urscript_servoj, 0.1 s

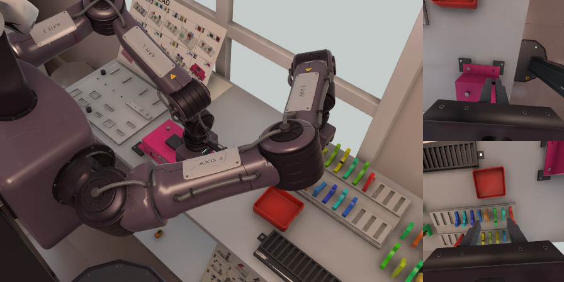R joints 112 40 -122 76 -77 20 123, 570 -311 184, 0 0 -100, -1 100 0, 55. L joints 103 -10 -111 89 -68 12 -80, 379 -112 108, 0 2 -100, -100 -1 0, 8. Torso joints 820. Base. Camera -72 -594 1038, 46 44 -77, 69 -73 0
servoj([1.9479, 0.7014, -2.1242, 1.3296, -1.3449, 0.3430, 2.1456]) # right
rq_move(128) # right
servoj([1.7890, -0.1696, -1.9414, 1.5613, -1.1789, 0.2148, -1.4033]) # left
rq_move(237) # left
set_torso([0.820])
set_base([0.000, 0.000, 0.0000])

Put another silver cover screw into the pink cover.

servoj([1.9478, 0.7002, -2.1241, 1.3280, -1.3453, 0.3441, 2.1451]) # right
servoj([1.7071, -0.1814, -1.9784, 1.5175, -1.1538, 0.1516, -1.4323]) # left
rq_move(255) # left
set_base([0.000, 0.000, 0.0001])
